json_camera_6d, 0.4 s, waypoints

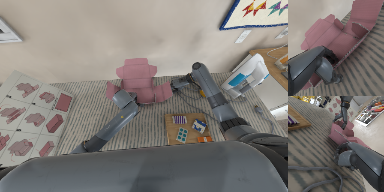R 213 -31 768, -15 50 85, -99 -2 -16, 0, tips 35 77 95, 30 111 120, 6 40 65, -13 38 59. L -70 55 694, 0 63 78, -12 77 -62, 47, tips 17 -15 123, 26 -78 125, 6 -79 124, -15 -79 121. Base. Head -5 59. Camera 1552, 0 -51 -86
{"right": {"position": [0.213, -0.031, 0.768], "rotation": [0.065, 0.864, -0.500, -0.986, -0.020, -0.164], "gripper": 0.000, "thumb": [0.035, 0.077, 0.095], "index": [0.030, 0.111, 0.120], "middle": [0.006, 0.040, 0.065], "ring": [-0.013, 0.038, 0.059]}, "left": {"position": [-0.070, 0.055, 0.694], "rotation": [0.993, 0.094, -0.069, -0.116, 0.774, -0.623], "gripper": 0.047, "thumb": [0.017, -0.015, 0.123], "index": [0.026, -0.078, 0.125], "middle": [0.006, -0.079, 0.124], "ring": [-0.015, -0.079, 0.121]}, "base": [0.000, 0.000, 0.000], "head": [-0.079, 1.032]}

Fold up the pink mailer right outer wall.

{"right": {"position": [0.200, -0.035, 0.761], "rotation": [0.064, 0.864, -0.499, -0.990, -0.010, -0.143], "gripper": 0.000, "thumb": [0.037, 0.078, 0.095], "index": [0.030, 0.109, 0.121], "middle": [0.006, 0.040, 0.065], "ring": [-0.013, 0.038, 0.059]}, "left": {"position": [-0.072, 0.068, 0.702], "rotation": [0.992, 0.105, -0.064, -0.121, 0.746, -0.655], "gripper": 0.045, "thumb": [0.017, -0.016, 0.123], "index": [0.026, -0.074, 0.125], "middle": [0.006, -0.081, 0.125], "ring": [-0.016, -0.079, 0.121]}, "base": [0.000, 0.000, 0.000], "head": [-0.065, 1.014]}
